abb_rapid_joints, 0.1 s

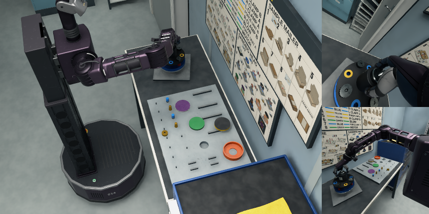R joints 104 17 -118 92 -87 30 -164, 516 79 151, 0 1 -100, 49 87 0, 48, tips 13 9 104, 20 70 106, 6 69 106, -8 34 55, -18 33 50. Torso joints 593. Base. Camera 129 -1400 1577, 12 61 -78, 96 -28 -7
MoveAbsJ [103.7,17.1,-117.6,92.4,-87.2,30.1,-163.5], vmax, fine, tool0;
g_MoveTo 47.9;
Set_thumb [12.5,8.9,104.5];
Set_index [20.3,69.8,105.5];
Set_middle [5.6,69.2,105.7];
Set_ring [-8.1,33.5,55.4];
Set_little [-18.3,32.8,49.9];
Set_torso [592.6];
Set_base [0.0,0.0,0.0];

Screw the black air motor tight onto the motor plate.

MoveAbsJ [105.2,16.5,-119.4,93.9,-92.1,29.4,-154.4], vmax, fine, tool0;
g_MoveTo 32.3;
Set_thumb [13.0,19.8,103.5];
Set_index [19.3,65.7,105.0];
Set_middle [5.6,63.8,104.1];
Set_ring [-8.1,33.5,54.5];
Set_little [-18.2,32.8,49.6];
